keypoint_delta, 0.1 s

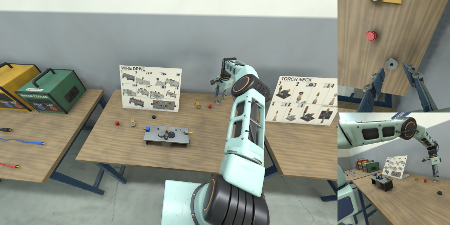R 387 641 698, 13 99 6, -43 0 90, 54. Base. Camera 692, 0 76 65, 100 0 0

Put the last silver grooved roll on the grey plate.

R499510497500500500500500500 B500500500
